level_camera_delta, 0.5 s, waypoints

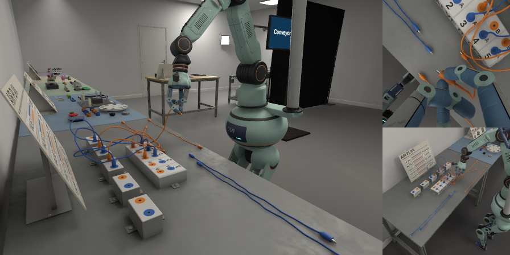R -48 208 892, -3 97 -26, -81 13 57, 16, tips 0 28 103, 11 -1 142, -10 -1 142. Base. Camera 390, 0 30 95, 100 -1 0

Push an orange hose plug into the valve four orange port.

R557602519464527434498t500500499i482498489m518497490
